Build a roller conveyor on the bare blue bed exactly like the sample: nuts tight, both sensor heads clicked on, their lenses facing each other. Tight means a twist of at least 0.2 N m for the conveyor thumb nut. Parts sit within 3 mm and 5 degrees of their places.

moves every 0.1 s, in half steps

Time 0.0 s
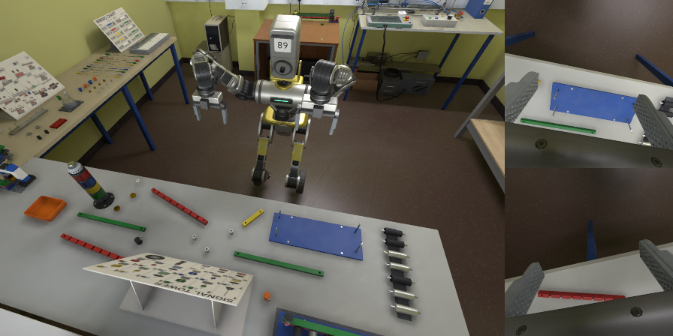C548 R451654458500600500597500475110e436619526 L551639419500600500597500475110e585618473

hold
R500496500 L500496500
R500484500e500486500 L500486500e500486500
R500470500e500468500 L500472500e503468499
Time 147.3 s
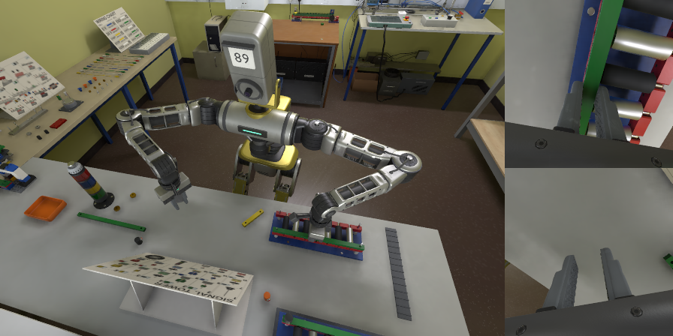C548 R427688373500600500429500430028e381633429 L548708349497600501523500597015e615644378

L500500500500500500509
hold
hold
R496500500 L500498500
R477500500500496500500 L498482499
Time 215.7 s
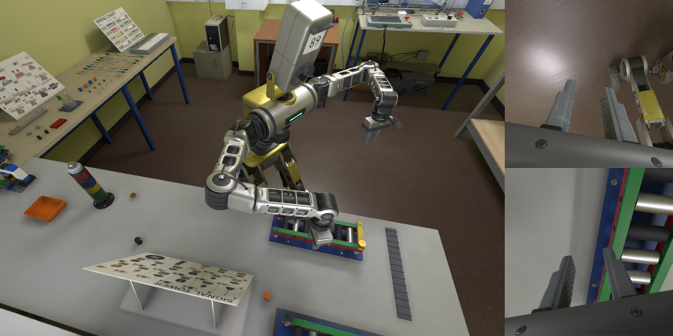C548 R543695339500600499487501599034e472630347 L629688457500600500405500468030e635640529

R380504498
R379504499
R379502499
R380502498
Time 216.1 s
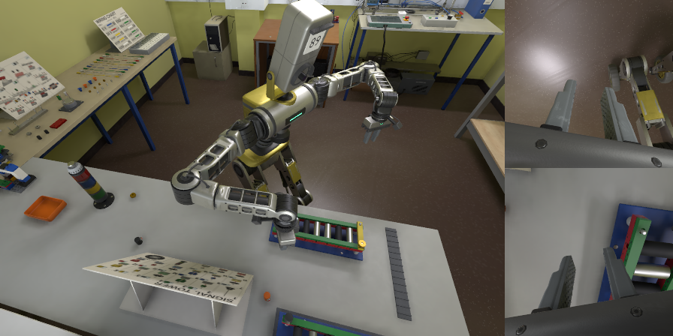C548 R516695338501600500487500599034e446637356 L629688457500600500405500468030e635640529

R380504498
R380502498
R380502498e428548585
R380504498e441554586
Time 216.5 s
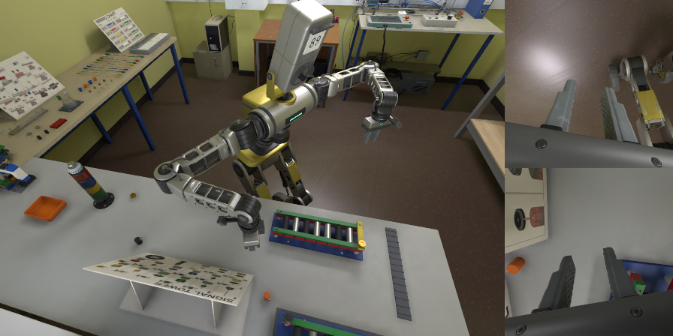C548 R490696338501600500487500599034e427647374 L629688457500600500405500468030e635640529

R380504498e454548584
R380502498e463534580
R384502498e465508577
R401502498e475496560
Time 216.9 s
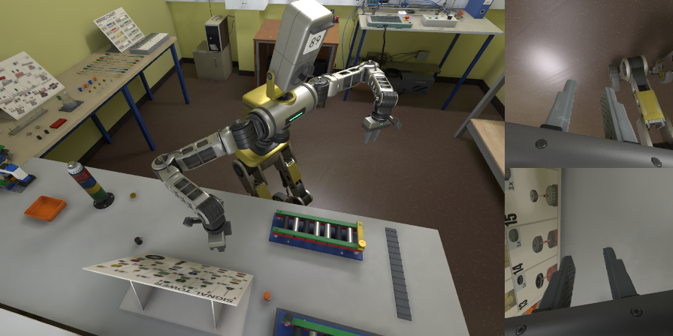C548 R464697338501600500487500599034e418654392 L629688457500600500405500468030e635640529

R427502498e485488540
R457502497e490486524
Re495490509
hold
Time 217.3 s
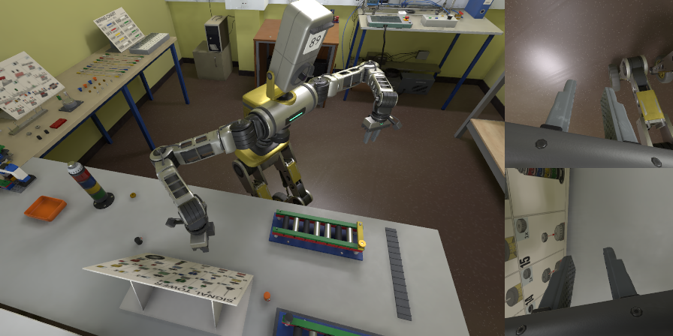C548 R454697338500600500487500599034e416652398 L629688457500600500405500468030e635640529

R500498500
hold
B499500496
B496500485
